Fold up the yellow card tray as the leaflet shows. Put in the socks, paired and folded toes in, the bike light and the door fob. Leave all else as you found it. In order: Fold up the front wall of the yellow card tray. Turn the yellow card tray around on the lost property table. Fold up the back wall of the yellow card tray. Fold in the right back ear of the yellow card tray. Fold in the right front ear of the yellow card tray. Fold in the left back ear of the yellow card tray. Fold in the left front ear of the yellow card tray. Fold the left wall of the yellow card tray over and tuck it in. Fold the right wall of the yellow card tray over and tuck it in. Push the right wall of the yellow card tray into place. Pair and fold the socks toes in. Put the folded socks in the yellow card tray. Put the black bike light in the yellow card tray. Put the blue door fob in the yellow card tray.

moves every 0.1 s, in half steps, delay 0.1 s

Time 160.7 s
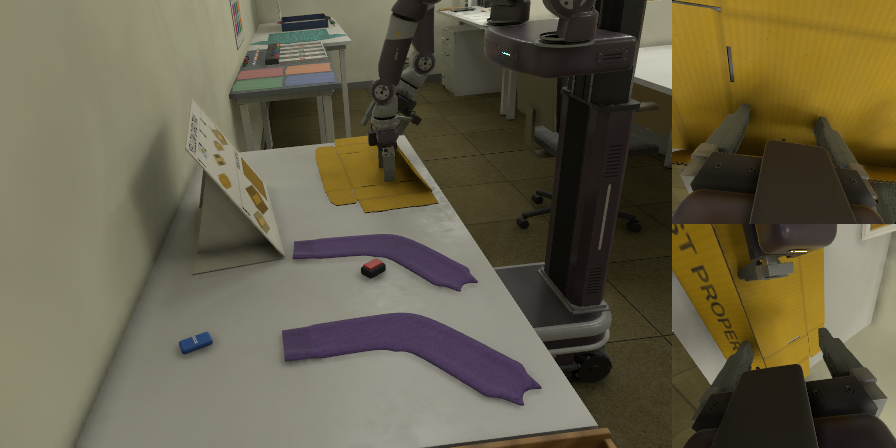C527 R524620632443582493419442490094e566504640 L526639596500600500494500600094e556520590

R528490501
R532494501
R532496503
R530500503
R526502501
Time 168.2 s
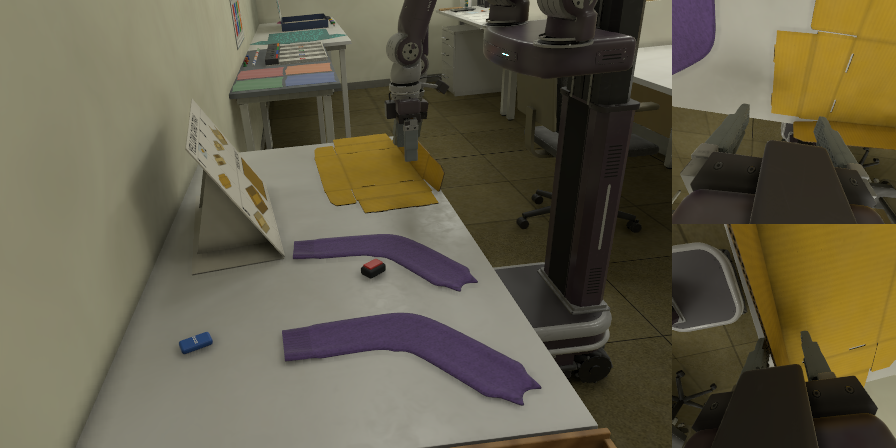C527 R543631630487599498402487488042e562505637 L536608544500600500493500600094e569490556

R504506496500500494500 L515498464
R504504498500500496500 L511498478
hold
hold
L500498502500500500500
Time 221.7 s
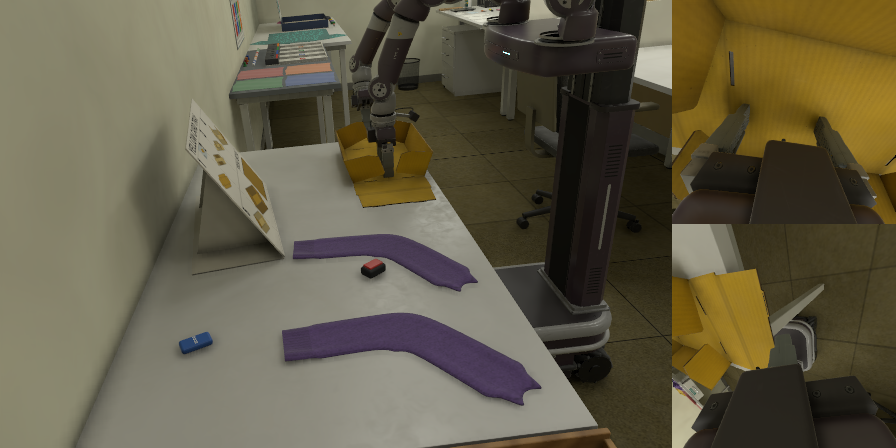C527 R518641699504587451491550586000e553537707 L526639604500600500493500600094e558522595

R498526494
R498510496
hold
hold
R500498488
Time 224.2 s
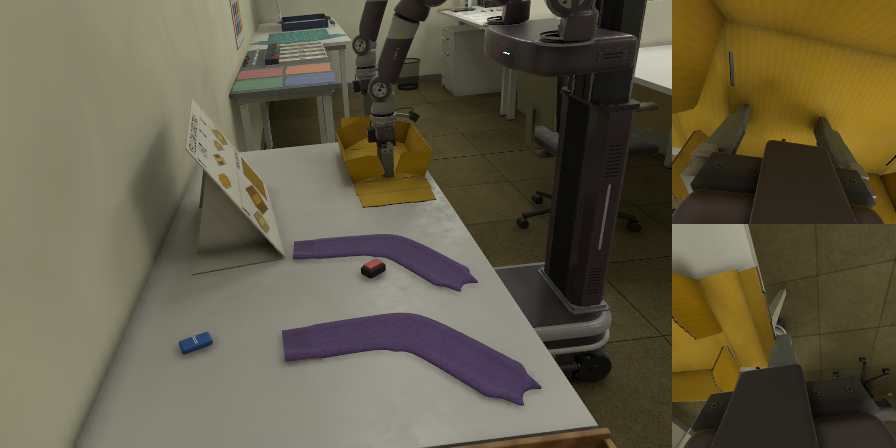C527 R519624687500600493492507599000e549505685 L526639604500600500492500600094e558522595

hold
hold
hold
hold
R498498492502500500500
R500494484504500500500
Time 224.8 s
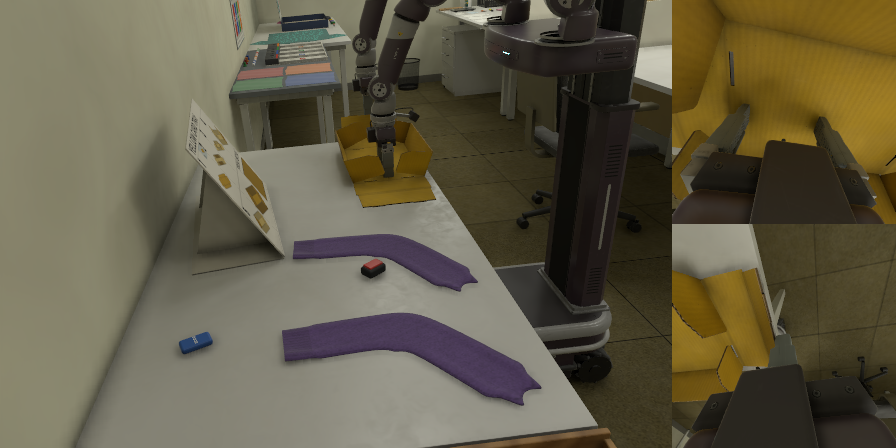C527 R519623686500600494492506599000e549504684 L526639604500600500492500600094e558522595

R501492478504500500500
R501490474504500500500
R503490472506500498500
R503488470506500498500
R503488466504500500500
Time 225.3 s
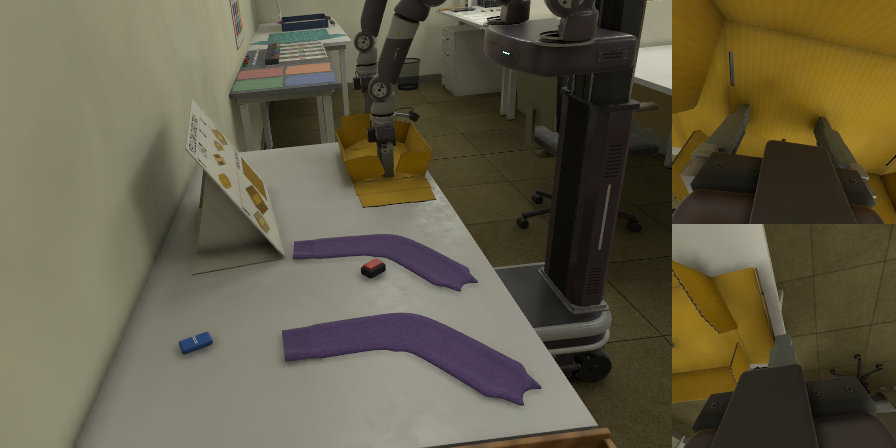C527 R520620680500600499492501600000e550500678 L526639604500600500492500600094e558522595

R503486464504500500500
R503484466
R503480466
R503480464
R503484462
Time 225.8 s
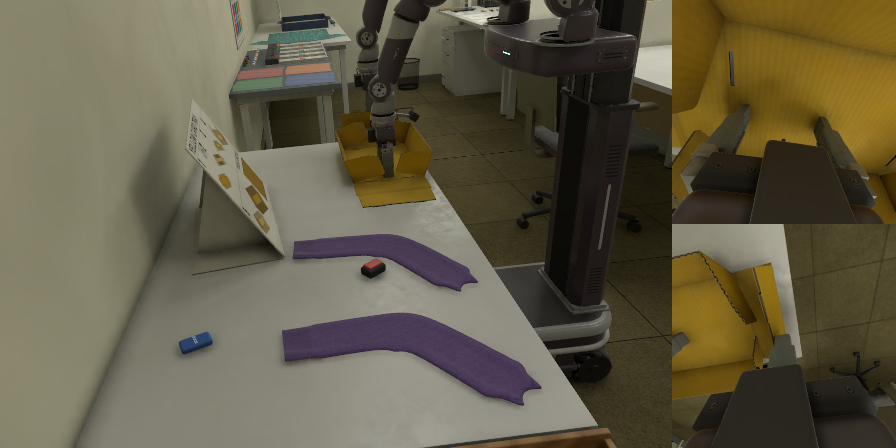C527 R520616672500600501492499600000e551496671 L526639604500600500492500600094e558522595

R503486462
R503486464
R501490464
R501494466
R501496468
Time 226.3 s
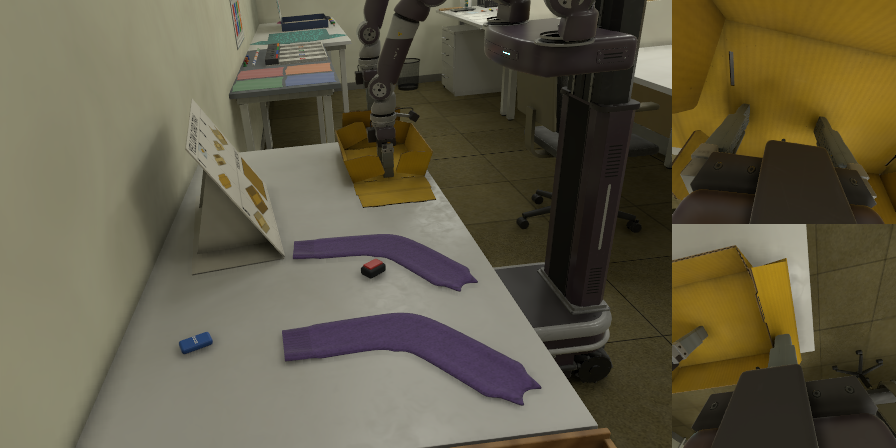C527 R521612663500600501492499600000e553493665 L526639604500600500492500600094e558522595

R501496470
R501496474
R501498478
hold
hold
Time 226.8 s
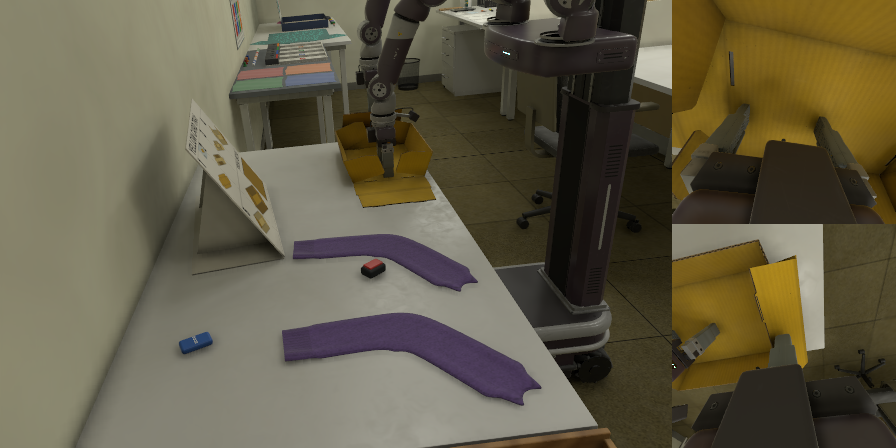C527 R522612657500600501492499600000e553493661 L526639604500600500492500600094e558522595

hold
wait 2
R498504502500500500531
R498508504500500500540
R498510502500500500540
R498510498500500500531
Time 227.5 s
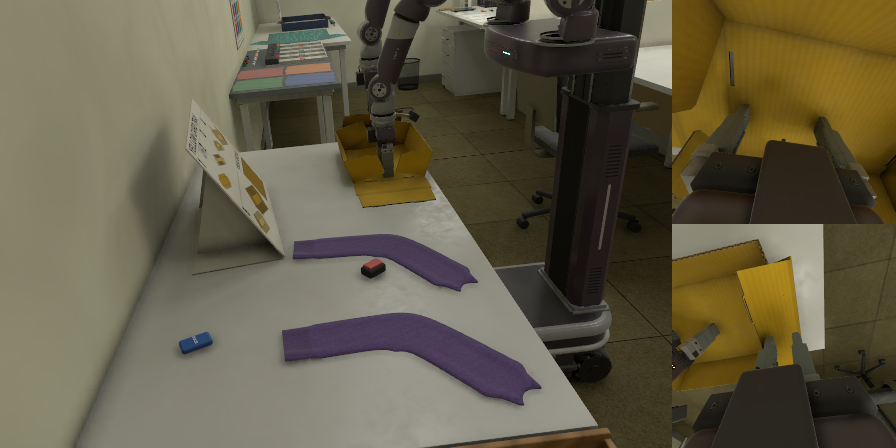C527 R522612658500600500492500600049e553493661 L526639604500600500492500600094e558522595

R500510490
R500510484
R501512480
R501512480
R501512478
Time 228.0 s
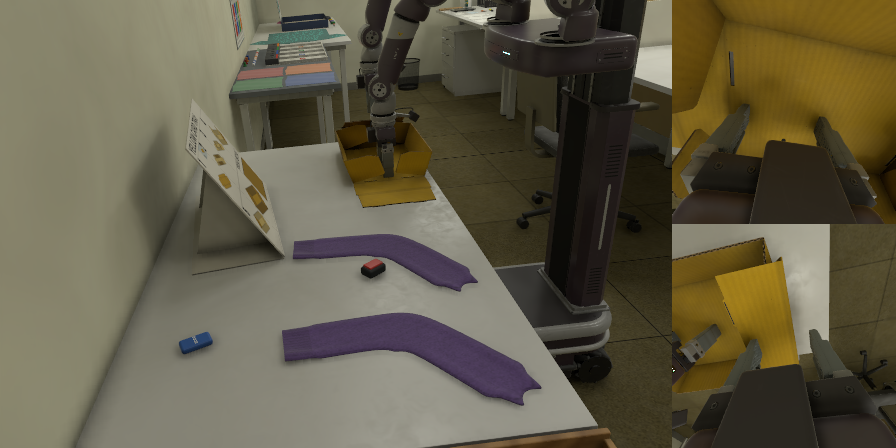C527 R522614655500600500492500600070e552495659 L526639604500600500492500600094e558522595

R501512478
R500510484
hold
hold
hold
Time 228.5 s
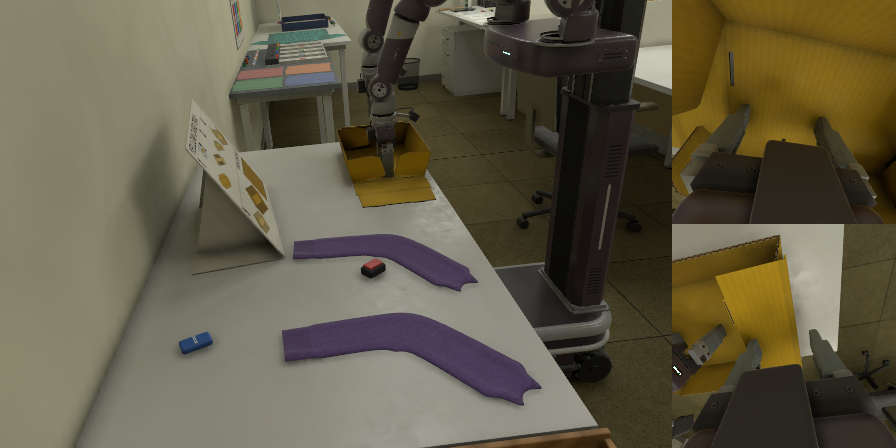C527 R522616651500600500492500600070e552497657 L526639604500600500492500600094e558522595

hold
R500504500500500500503
R500508498500500500503
R500510496500500498493
R500514496
R500514496502500500500
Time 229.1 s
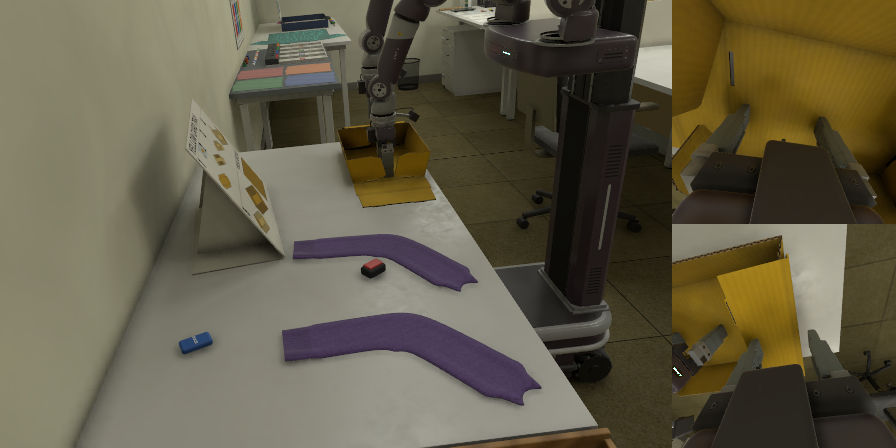C527 R522617651500600499492501600066e552498657 L526639604500600500492500600094e558522595

R500516496
R498516498502500500496
R498516500
R498516500
R498516500
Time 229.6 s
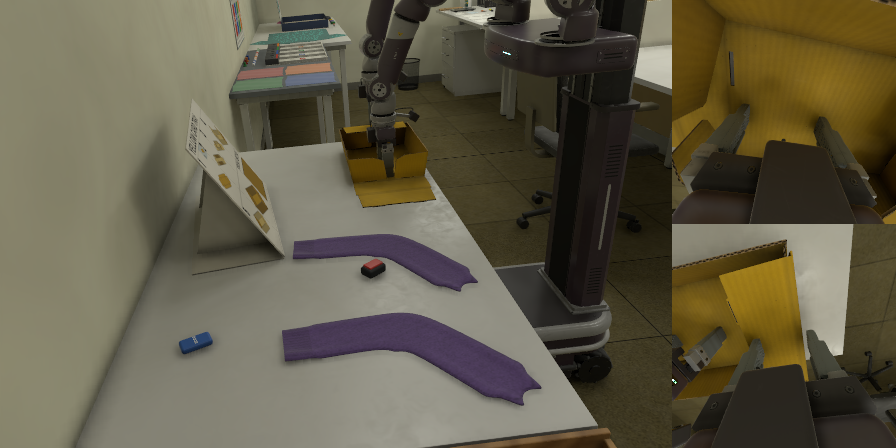C527 R522621650500600499493501600062e551500656 L526639604500600500492500600094e558522595

R498516500502500500496
R498516500
R498520500
R496502500
R498500500
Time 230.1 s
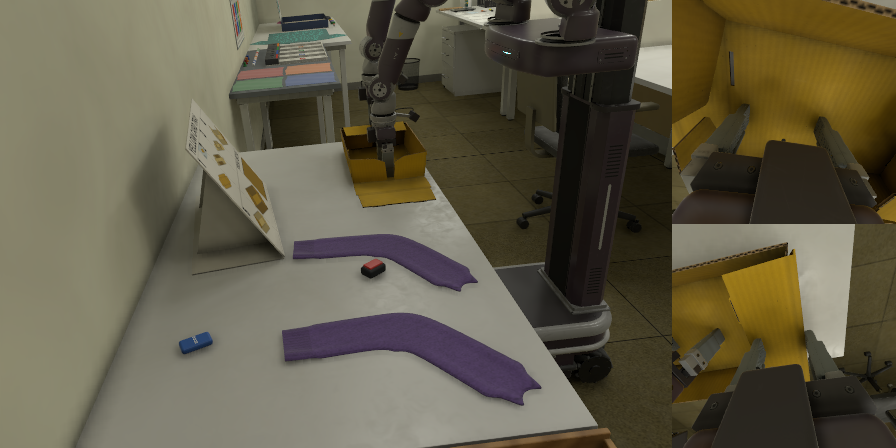C527 R522621650500600501493499600058e551501655 L526639604500600500492500600094e558522595

hold
R498504498500500500503
hold
R498502500500500500495
R498502500
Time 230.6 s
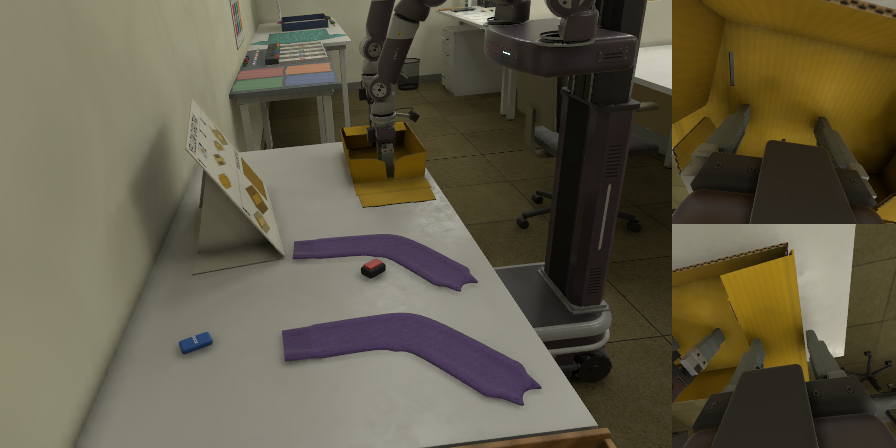C527 R522621650500600500493500600057e551501655 L526639604500600500492500600094e558522595

R498504500500500500505
R498508498
hold
R498506500
hold
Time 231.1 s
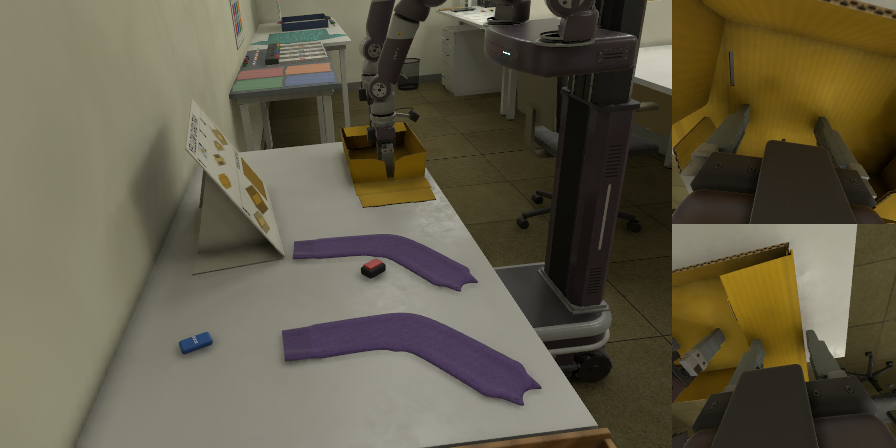C527 R522622650500600499493501600062e550502655 L526639604500600500492500600094e558522595

hold
hold
R498506500
R498510500
hold
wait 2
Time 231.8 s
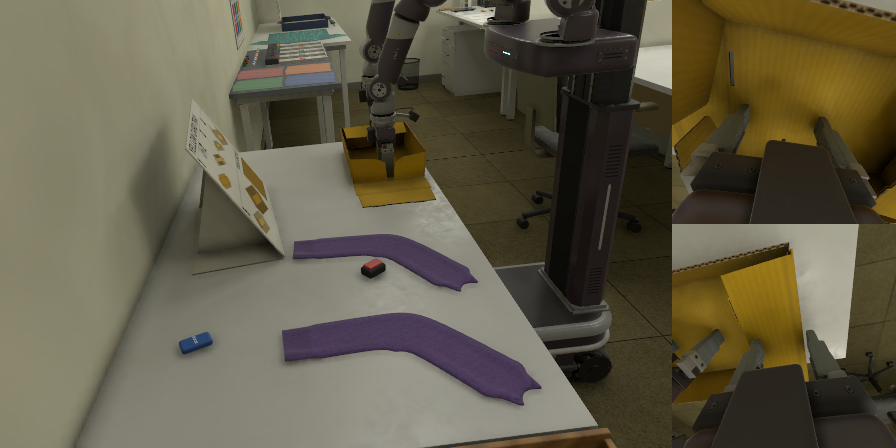C527 R522623650500600499493501600062e550502655 L526639604500600500493500600094e558522595

hold
hold
R498506500
R498510500
hold
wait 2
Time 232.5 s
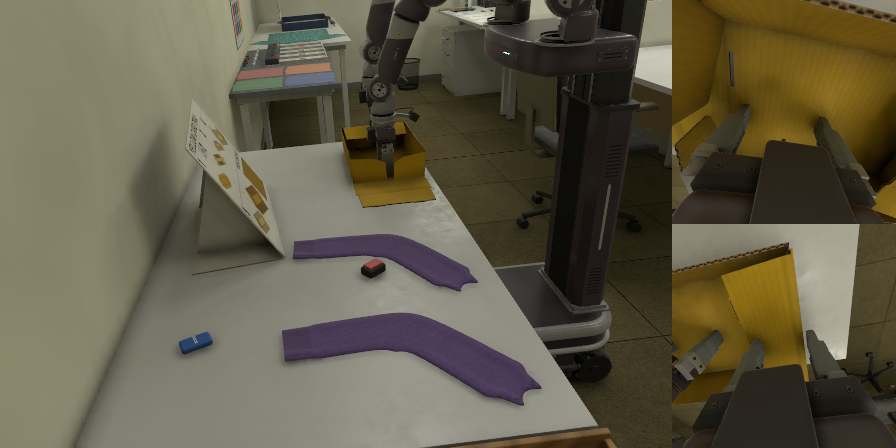C527 R522624650500600499493501600061e550503655 L526639604500600500493500600094e558522595

hold
hold
R498508500
R498512500
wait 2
R500506498
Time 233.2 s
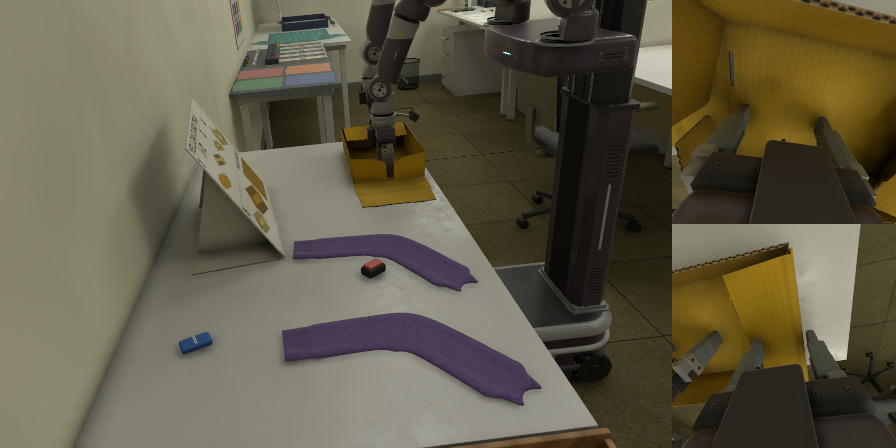C527 R522624650500600499493501600061e550504655 L526639604500600500493500600094e558522595

hold
hold
hold
R498512498502498498497
R496516500502498498492
R496520502
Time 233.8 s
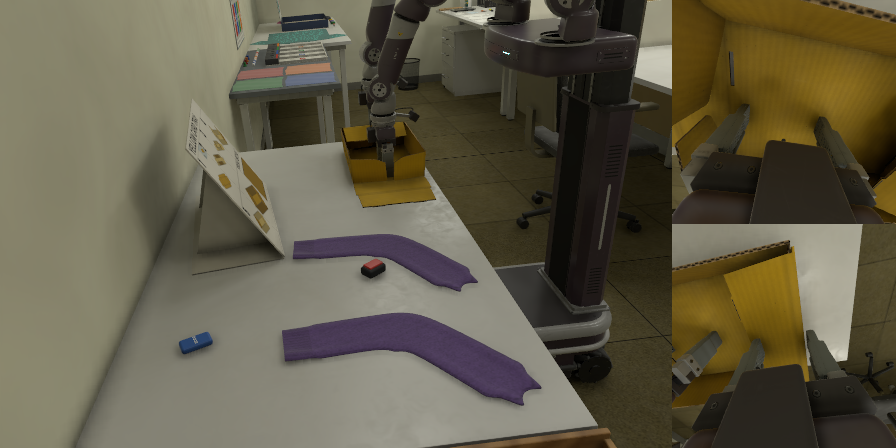C527 R522627650501600500492500600062e549505655 L526639604500600500493500600094e558522595

R496518502502500500487
R498518504
R498520502
R498518502
hold
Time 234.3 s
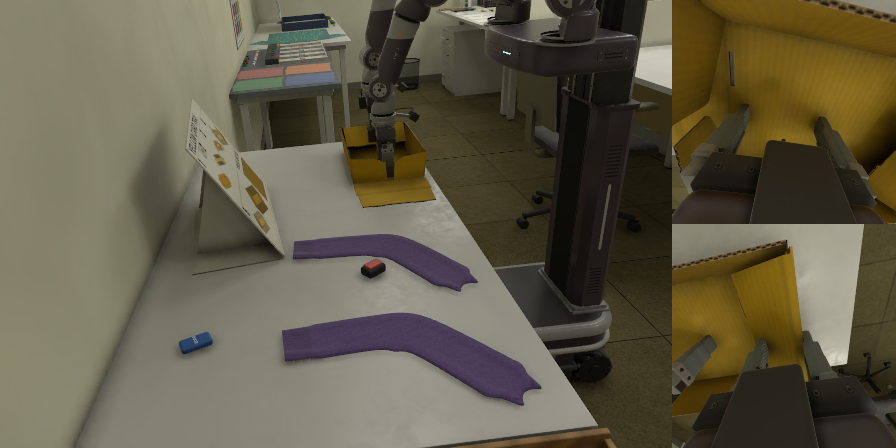C527 R522628651500600501492499600049e549507655 L526639604500600500493500600094e558522595

L504526498
hold
hold
R500506498492500498500
R500498496486500498500
R500498498480500495500
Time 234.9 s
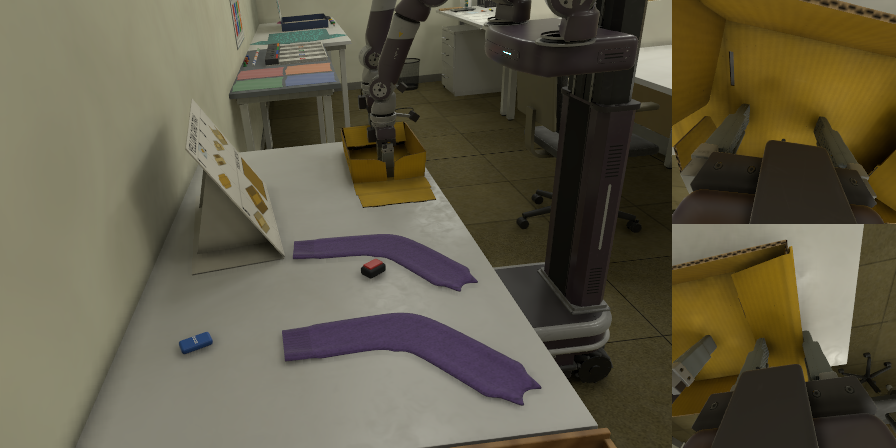C527 R522628650500600499492501600050e549507657 L526639604500600500493500600094e558522595

R500502498478500497500
R500510500
R498516500494500500495 L504524500
R498520500498500498500
R500522502500500498496
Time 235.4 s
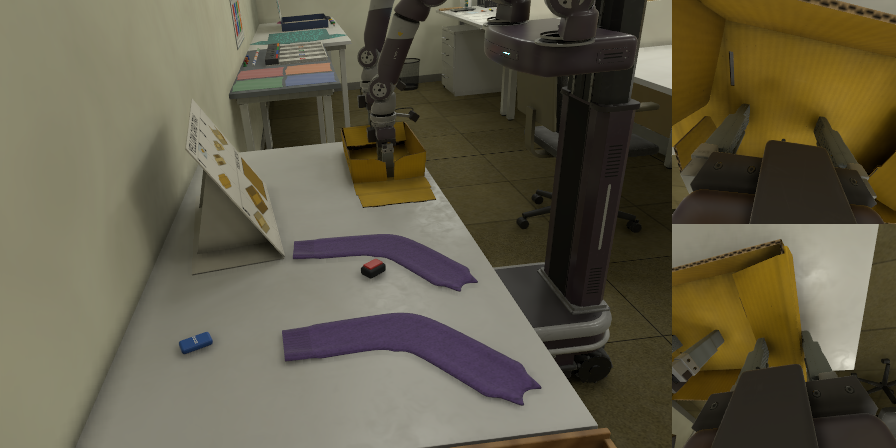C527 R522629651501599487492513599046e548508662 L526639604500600500493500600094e558522595

R500520500
hold
hold
hold
hold
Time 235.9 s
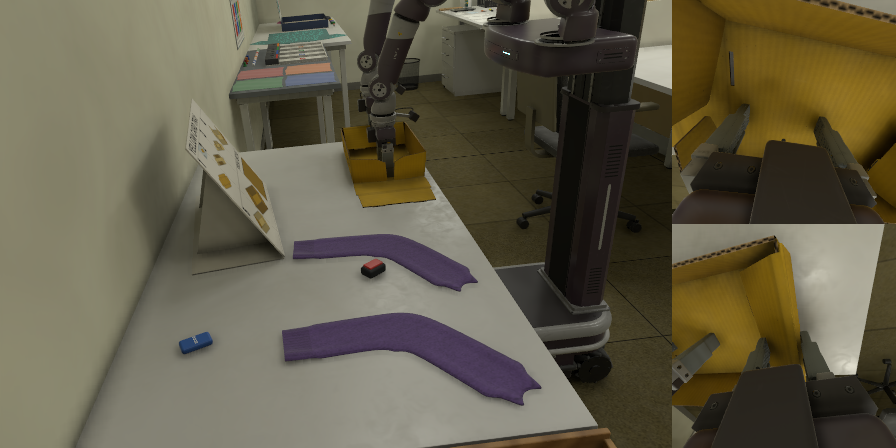C527 R522631651502599487492513599045e547510662 L526639604500600500493500600094e558522595

R498506502500500500492
R498510506500500500490
R498512508502500500487
R498512506504500500490
R498510504506500500490
R498510504508500500490
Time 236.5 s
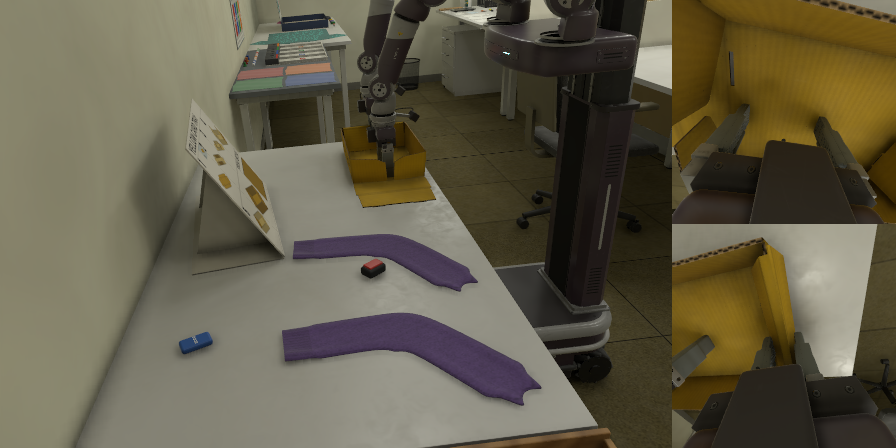C527 R522633653501599489492511599026e547511662 L526639604500600500492500600094e558522595

R500510504510500500500
R498510506512500500490
R498510508512500500490
R498510510514500500490 L504524498
hold
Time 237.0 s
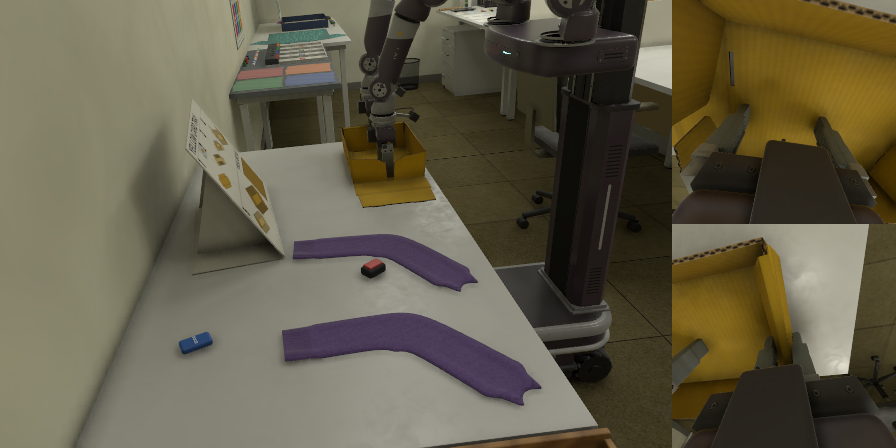C527 R522633654501600495492505600024e547511660 L526639604500600500492500600094e558522595

R498510510
R498510510510500500500
L504526498
hold
hold
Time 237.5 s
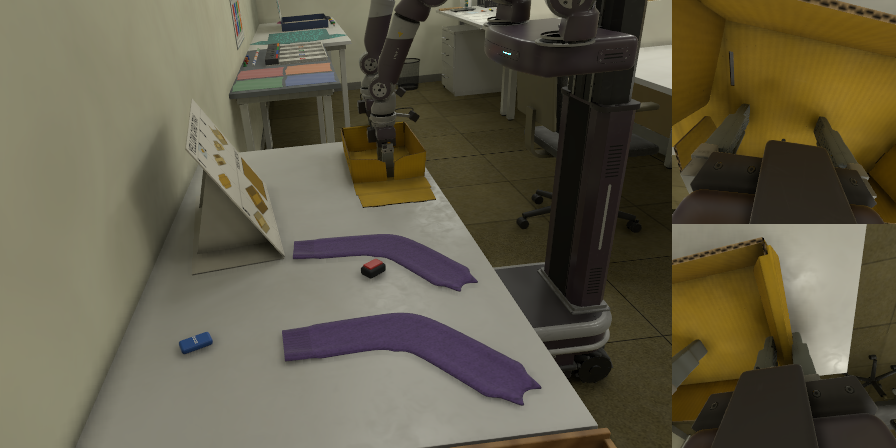C527 R522633654501600497492503600025e547511659 L526639604500600500492500600094e558522595

hold
R498506510
R498502510
R496498510
R496494510
R496496508508500500490 L504524498
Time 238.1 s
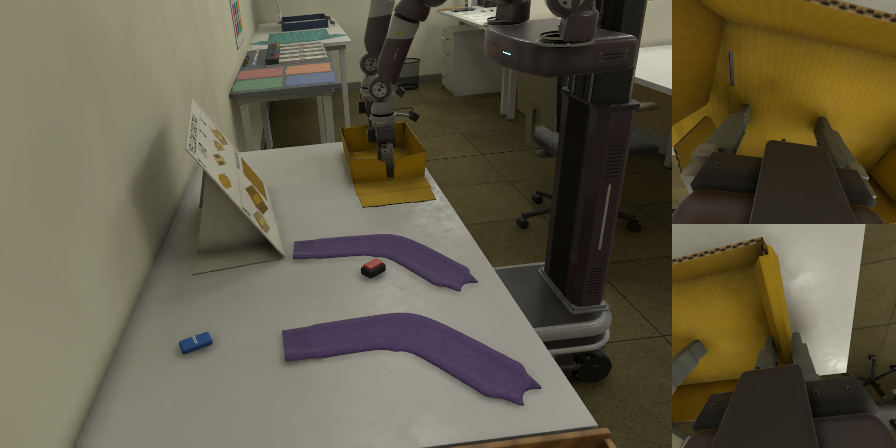C527 R522632654501600497492503600022e547511660 L526639604500600500492500600094e558522595

R498496506508500500490 L504524498500500500500
R498498504508500500490
R498498504506500500490
hold
hold
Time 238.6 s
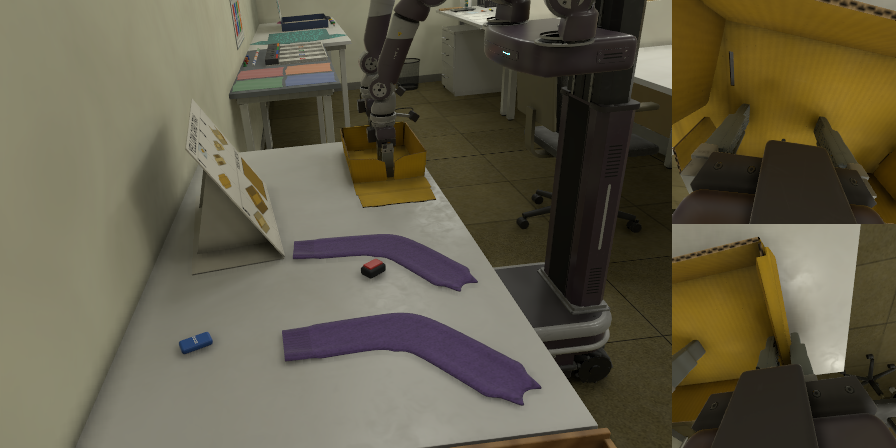C527 R522632655501600497492503600019e547510660 L526639604500600500492500600094e558522595

R498500504506500500491
R498500504506500500491
R498500504508500500491
hold
hold
